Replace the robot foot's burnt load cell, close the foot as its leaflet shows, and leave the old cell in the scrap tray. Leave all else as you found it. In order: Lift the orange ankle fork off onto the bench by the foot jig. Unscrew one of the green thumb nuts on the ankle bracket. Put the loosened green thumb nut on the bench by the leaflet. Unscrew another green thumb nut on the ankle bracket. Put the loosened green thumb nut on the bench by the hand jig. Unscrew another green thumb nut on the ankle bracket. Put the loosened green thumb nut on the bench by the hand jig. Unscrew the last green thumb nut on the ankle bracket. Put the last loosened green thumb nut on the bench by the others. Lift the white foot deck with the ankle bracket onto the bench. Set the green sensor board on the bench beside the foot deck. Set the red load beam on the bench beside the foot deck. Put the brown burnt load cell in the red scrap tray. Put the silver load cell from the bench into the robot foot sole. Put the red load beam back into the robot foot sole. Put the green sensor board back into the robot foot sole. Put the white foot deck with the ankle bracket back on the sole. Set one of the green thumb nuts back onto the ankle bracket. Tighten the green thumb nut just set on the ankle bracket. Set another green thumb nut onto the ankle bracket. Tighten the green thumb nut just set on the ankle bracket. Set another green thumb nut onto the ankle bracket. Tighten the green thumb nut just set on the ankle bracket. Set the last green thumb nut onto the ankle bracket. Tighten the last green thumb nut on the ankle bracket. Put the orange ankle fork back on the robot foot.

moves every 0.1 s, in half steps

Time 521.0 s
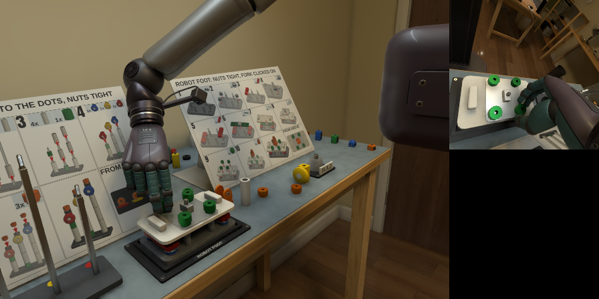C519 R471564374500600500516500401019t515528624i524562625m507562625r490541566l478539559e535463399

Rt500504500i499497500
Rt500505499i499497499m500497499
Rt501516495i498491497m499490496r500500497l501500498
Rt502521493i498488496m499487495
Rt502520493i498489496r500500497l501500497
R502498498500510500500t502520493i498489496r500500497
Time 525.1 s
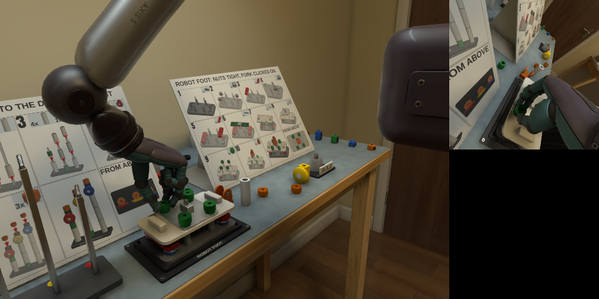C519 R470564374500600500570500572013t511532624i524558625m506561626r489543556l478542551e509450376

hold
hold
hold
R504498500500518502500
R504498500500534502500t511519494m500489495
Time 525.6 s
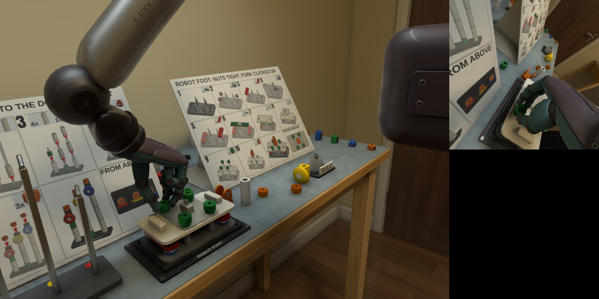C519 R470564374500600501569500572013t513532624i524558625m505560625r489543556l478542551e509449376

R504498500500548500500t511518494
R504498498500548500500i498491496
R504498498498536500500m500490495
Rt512518494
Rt512520493i497490497m499488495
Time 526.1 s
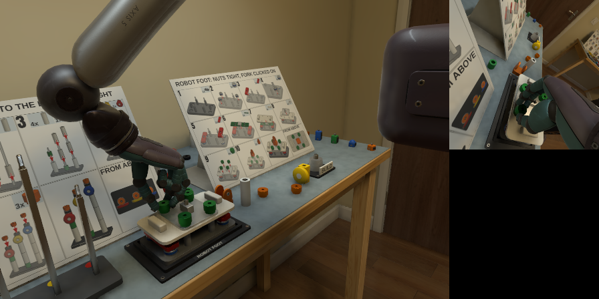C519 R470564374500600500585500553013t512531624i525558625m506561625r489543556l478542551e509452377

R504498498500504500500t513523492i497489496m499486494
Rt513524490i497488495m499485493
Rt510525491i497488495m500484493
R502500496500506500500t500520493
R500500494500522500500t491513495i498492497m500488495
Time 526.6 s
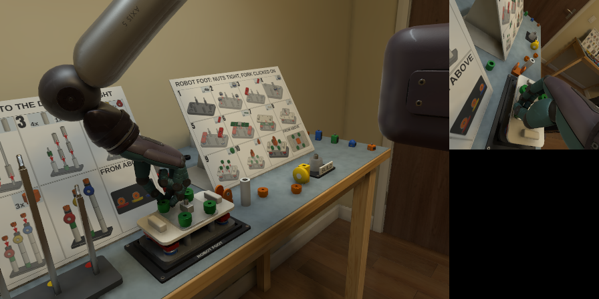C519 R471564375500600501586499551000t528545620i523554624m506558625r489543556l478542551e509453377

R498498494500536502500t490509496i498493497
R498500494498546502500t490506498i499494498m499490496
R498500492498544502500t490502500i499495499m499492497
R498500492498532500500t490500500i500496499m500493497
Rt490497502i500498500m500494498
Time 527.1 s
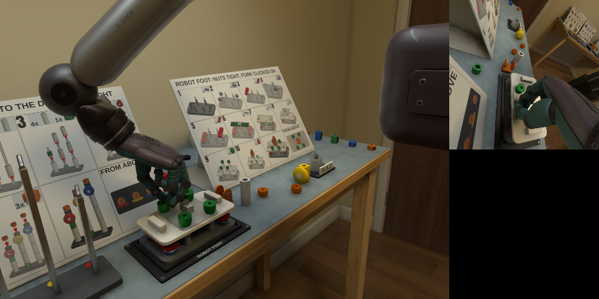C519 R471564375500600501597499526000t526544621i523554624m506559626r489543556l478542551e510455379

Rt490495502i500499500m500495498
Rt490493502i499500500m500496498r500500501l501500501
Rt490492503i500500499m500496499r500499502l501499502
R498502490500498502500i500500499
R498500490500496502500t490490503i501502500m500498499r500499502l501499502
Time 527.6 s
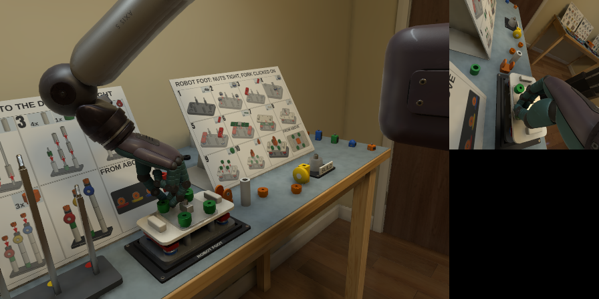C519 R471564375500600501597499524000t526544621i523556624m507559626r490542558l478541553e510456379

R498500490498490502500t490486503i501507501m500503499r501498503l501499504
R498496490498472502500t489483503i501511501m500508499r500499503l500499503
R498490490498446500500t489482503i500511500m500509499r500497504l501498504
R498490490498418500500t487479503i500507500m500507500r500498504l501498503
R498492488500398500500t486477503l501499503
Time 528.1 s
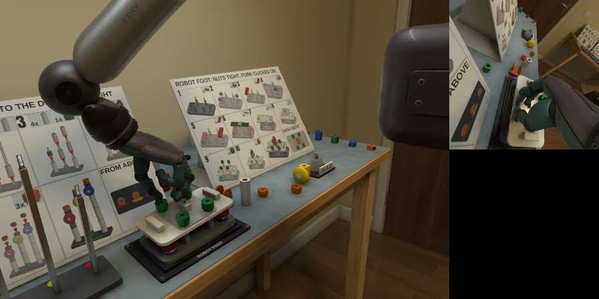C519 R471563375500600500586500552020t522533623i524568625m506568625r490539564l479538558e510452378

R498496488500384500500t484476503r500500502
R502496496502380500500t494492501r500501501
R502498500500378500500t502503500r500501501l500501501
R504502500500378500500t505508500r500501501
R504506498500382500500
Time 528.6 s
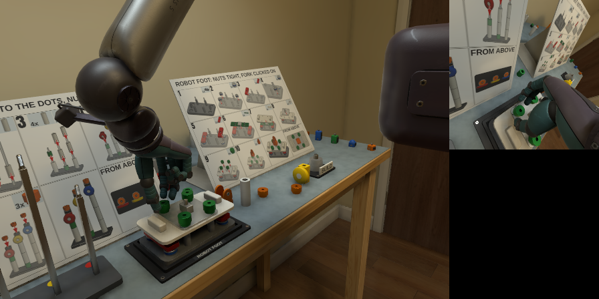C519 R470563374500600500519500598031t514523624i524568625m507569625r490540566l479539560e512442376

R504508496500388500500
R506508496500414500500
R506504496
hold
hold
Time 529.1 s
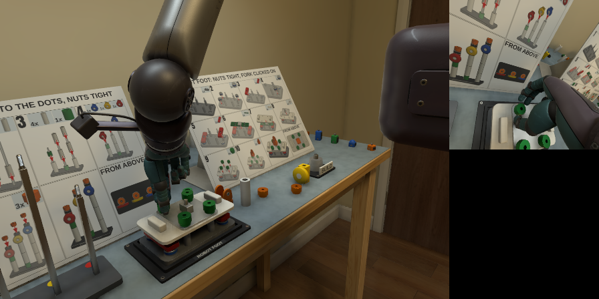C519 R471564373500600500474500597029t515525624i524568625m507569625r490540566l479539560e516437376

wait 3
Rt500502500i500498500m500498500
Rt500506500i500495500m500495500
Rt501509498i499496499m500496499r500500499l500500499
Rt500505500i500495500m500495500r500500501l500499500
Rt500501500i500496500m500496500
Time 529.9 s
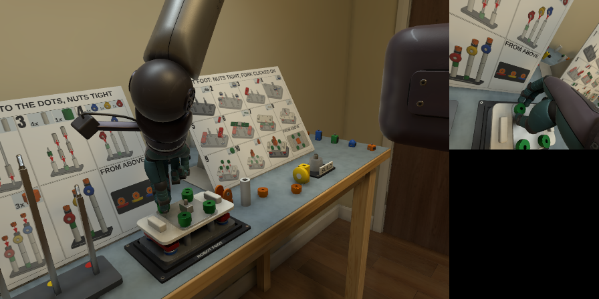C519 R471564373500600500474500597019t515531624i524564625m506564625r490540565l479539559e516437376

Rt500497501i500497501r500500501
Rt500503500i499499500m500499500
Rt501516495i499495498m499495497r500501498l500501498
Rt503527490i498489496m499489495r500500497l501500497
Rt503529487i498486494m499487493r500500497
Rt503527488m500488494r500500497l501501497
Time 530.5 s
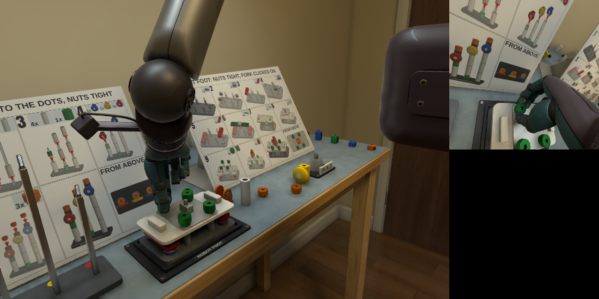C519 R471564373500600500474500597013t515533624i524562625m506561624r490540564l479539557e516437376

R502498502500516500500t503527488i498484494m500486494r500500497l501501497
R502498502500540500500r500500497e490518500
R502498500500560500500i497485495r500500497l500500498
R502498500500572500500
R502498500500576500500t505528488i496487495r500501497l500500498
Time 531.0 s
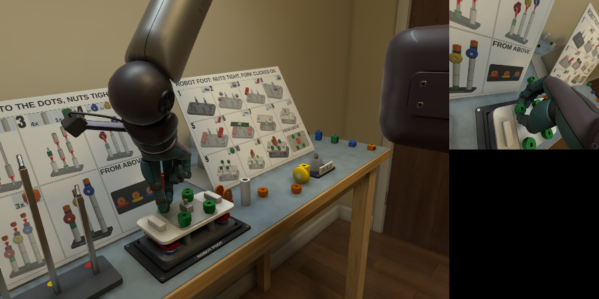C519 R471564374500600500500500600013t512533623i524560625m507561625r490540560l479540554e513440376

R504498500498578500500
R506498500498578500500t510528488l500501498
R506498498498578500500r499501498
R504498498500578500500t513528489
R502498498500578500500
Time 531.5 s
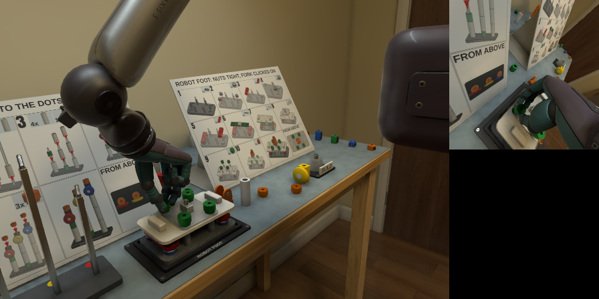C519 R471564374500600500552500585011t507534623i523560624m507560624r490541557l479541551e510446376

R502498498500568500500t516527489r500502499l500501499
R502498498498552500500
R502498500498538500500t520523491i497489496m499488494
R500496502500530502500t517521492i497485495m499493497
R500498504500526500500t515518493m500504502
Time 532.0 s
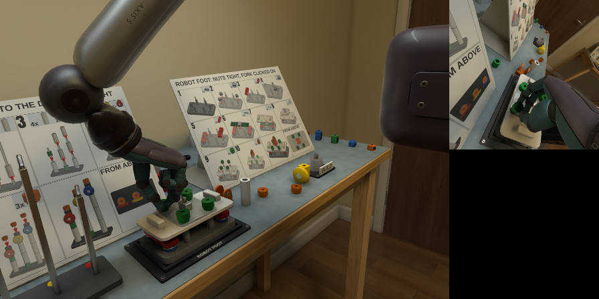C519 R471564373500600500579500561003t511538622i524563625m506549619r490543556l478542551e509451376

R500498506500526502500t506518494i498485496m500500502
R500498506500538502500t506516494i498486496m500500501
R500498506500554502500t507514495i498488496m500499500
R500498504500556500500t508509497i498491497m500501500
R502498504500546500500t508505499i499493498m500503501
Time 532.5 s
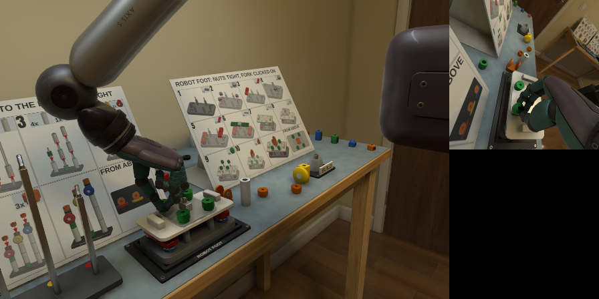C519 R471564373500600500593500536003t507539622i524562626m506552622r490543556l478542551e509454378

R502498504500536500500t508502500i499494498m500504502
R502498506500530502500t507501501i499495499l500500501
R502500506500528502500t507503500i499495499m500501501r500500501
R502500506500526502500t507504500i499495499
R502500506500536500500t508503500
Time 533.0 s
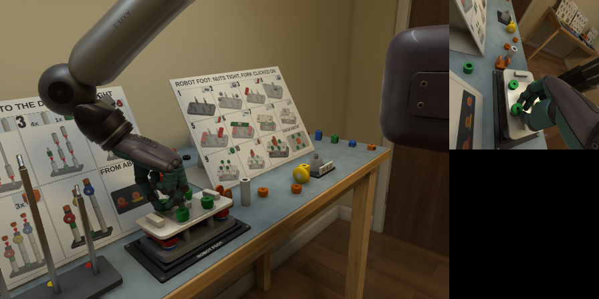C519 R471564373500600500599500514004t508538622i524559625m506555624r490543557l478542551e510457380

R500500506502552500500t507502500r500499501
R500500506502566500500t507500501i500497500m500501501l501499502
R502500508502574502500r500499502
R502500508500578502500t508499501i500498499r500499503l501499503
R504500510500578502500m500501500r500499503l501499503
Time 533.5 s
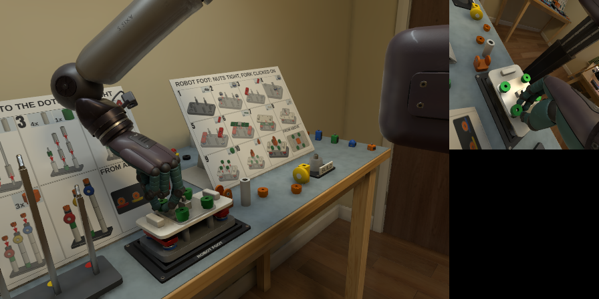C519 R471564372500600500596500472004t507538623i524558626m506556625r490542559l479541553e513460383

R504500508500578500500t508499501r500499503
R504500510500578500500i500499500r500499503l500499502
R506498510500562500500t508497501i500501500m500501500l500500502e540516536
R506498512t509495503i500502501m500502501r500500502l500500502
R506500512502518500500t511493503r500500502l500500502
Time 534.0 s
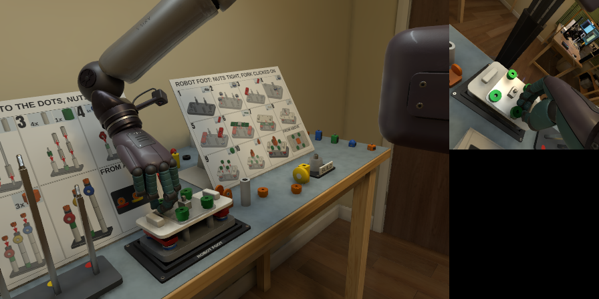C519 R470564372500600499573499432002t506540622i524558625m506558625r490541563l479540557e520463390

R506500512t512492503r500500502l500500502
Rt514491503r500500502
Rt516490504
Rt518489504
R504498502500500500500t520489504
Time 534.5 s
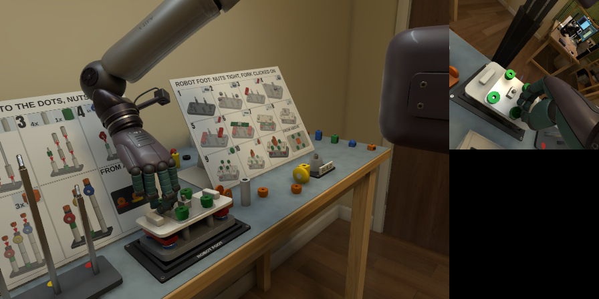C519 R470564372500600499571499430005t507539623i524559626m506559625r490541565l478540559e520463390

R504500502t521489503
Rt522489502
Rt520490501
Rt520490501
hold
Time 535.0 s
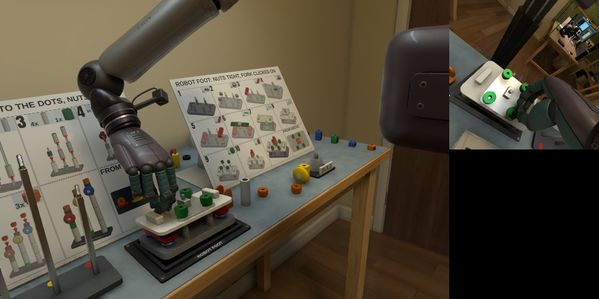C519 R470563370500600498572499430009t513535624i524559626m506558625r490541565l478540559e520463390

Rt520491501m501501500
Rt520492501
R510504512
R510504510t520492501m500502501
R512504508t520493501
R512504508t521493501
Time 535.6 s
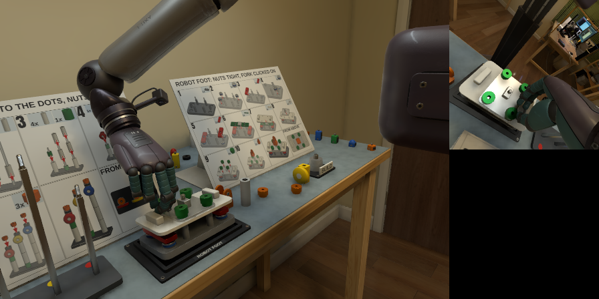C519 R470563370500600498572499430010t514533624i524559626m507558625r490541565l478540559e520463390

R512504508
R512504508m500502501
R512504508t520495500m499503501
R510504508
R510502508
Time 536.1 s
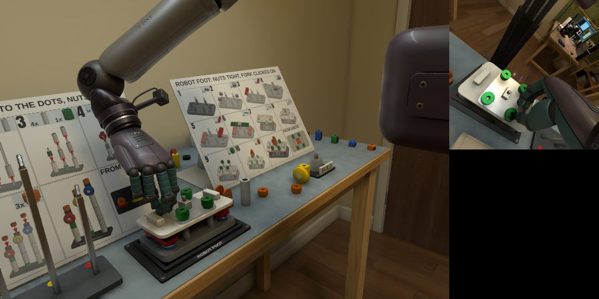C519 R470563369500600498572499430011t515533625i524559626m506558625r490541565l478540559e520463390

R508500506t519496500
R508498506
R506494508t518497500
R506488508t517497500
R506482510t517498500
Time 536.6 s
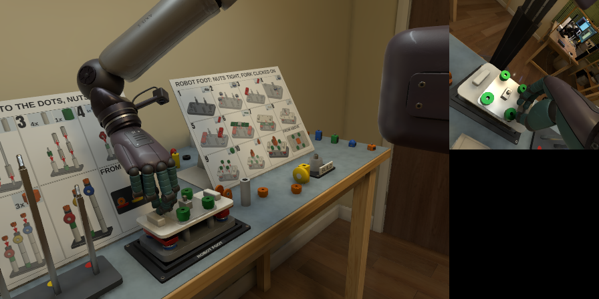C519 R470563369500600498572499430011t516533625i524559626m506559625r490541565l478540559e520462390

R506478512t516498500
R504474514t515498500m500502501
R504476514t514498500
Rt513498500
R504490508t511498500
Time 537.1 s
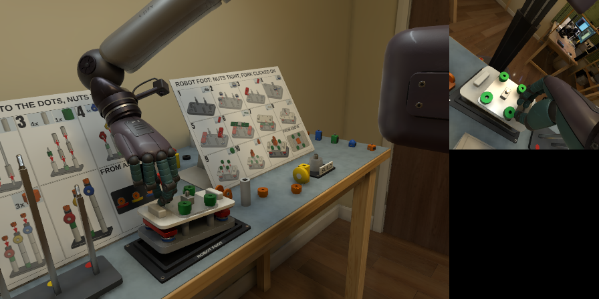C519 R471559370500600498572499430012t518534625i524559626m507562627r490541565l478540559e522460390

Rt510498500m499499500
Rm499498499
Rt509498500m499497499
Rt508499500
R504498504t507499500m499496498
R504500502
R504502500t506499500m499495497
R504504498m499494497
R504506496t505500500
R502508496
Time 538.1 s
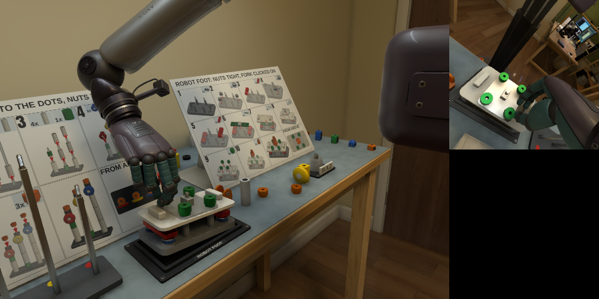C519 R471559370500600499572499430010t518534624i524559626m506558625r490541565l478540559e521460390

R504508496t504500501m500499500
R504508498m501502501
R504508498t503500500
R504508500
R502506498t497501500
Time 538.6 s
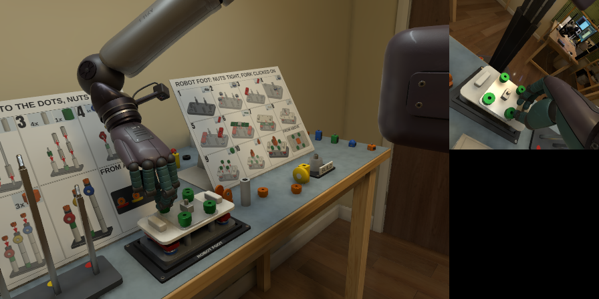C519 R471561369500600499571499430009t521534625i524559626m506558625r490541565l478540559e521461390

R500506496t495500500
Rt494500500
R500506496t493500499m500501500
Rt492499499
hold
Rt493498500
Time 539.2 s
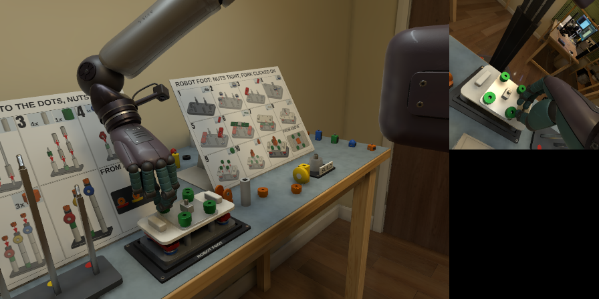C519 R470562369500600500571500430008t517536624i524559626m506559625r490541565l478540559e521461390

Rt493498500
Rt493498501
Rt494497501
hold
R502500496
R502496496t495496501
R502488496
R502482498500492500500t502500500
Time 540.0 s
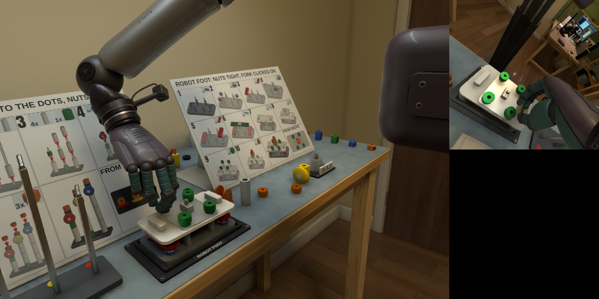C519 R470561369500600499571499430011t510533625i524559626m506559625r490541565l478540559e521461390

R504484502500472500500t504502500
R504490506500444502500t504502500
R502494510500416502500t503501500
R502494516500394502500
R502496518502380500500
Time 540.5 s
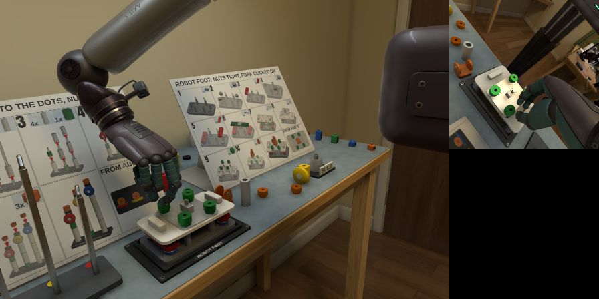C519 R470559370499600499593500463009t515535625i524559626m506559625r490541565l478540559e516459386

R502496518502382500500
R504498514502396500500
R504496510500420500500
R504498506500452500500
R502498502
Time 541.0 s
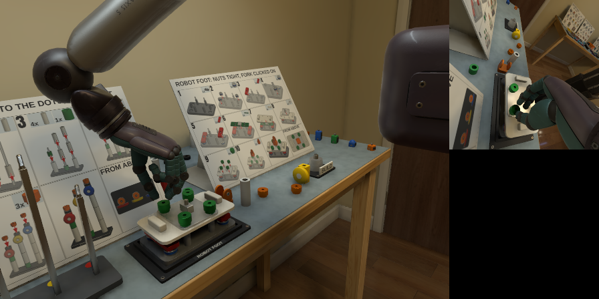C519 R471559373500600499596501528009t515535625i524559626m506559625r490541565l478540559e512454381

R502498500502492500500
hold
hold
R502500500500490500500t500497500i500503500m500503501
R504502502500480500500t500490500i500509500m500510501
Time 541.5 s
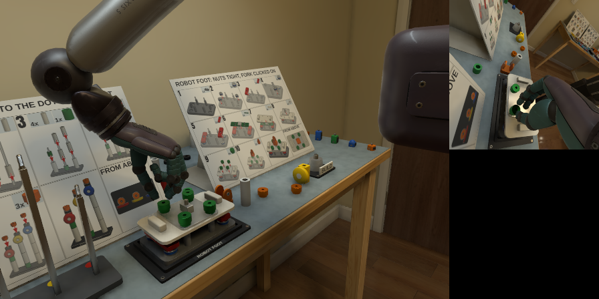C519 R470559373500600500595500533010t515534625i524560626m506560625r490541565l478540559e512454380

R504504502500466500500
R504504502500456500500m500506500
R504504500500450500500
R502504502502450500500
R502504502502456500500
